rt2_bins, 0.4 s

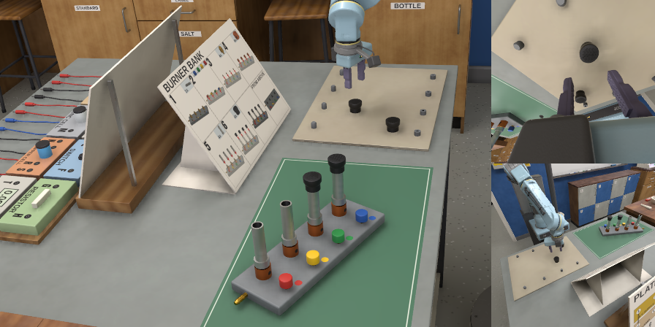R 558 -55 106, 0 0 -100, -42 -91 0, 47. Base. Camera 257 1522 860, 31 -80 -52, -95 -30 -11

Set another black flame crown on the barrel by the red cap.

0 128 119 100 128 128 128 88 128 128 128
